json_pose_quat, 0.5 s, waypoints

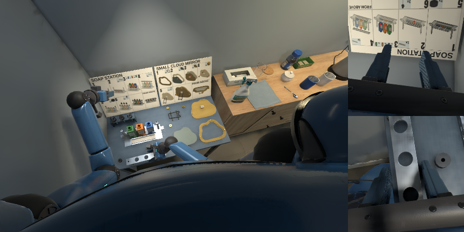R 301 89 28, 0 63 -77, 100 0 -1, 52. L 623 231 325, 66 -21 -72, 29 96 0, 48. Base. Camera 92 -15 951, 44 -11 -89, -24 -97 0
{"right": {"position": [0.301, 0.089, 0.028], "rotation": [0.240, -0.667, -0.664, -0.236], "gripper": 0.052}, "left": {"position": [0.623, 0.231, 0.325], "rotation": [0.366, 0.137, 0.919, -0.057], "gripper": 0.048}, "base": [0.000, 0.000, 0.000]}

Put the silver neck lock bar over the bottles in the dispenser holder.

{"right": {"position": [0.300, 0.091, 0.023], "rotation": [0.240, -0.667, -0.664, -0.237], "gripper": 0.029}, "left": {"position": [0.622, 0.231, 0.325]}}
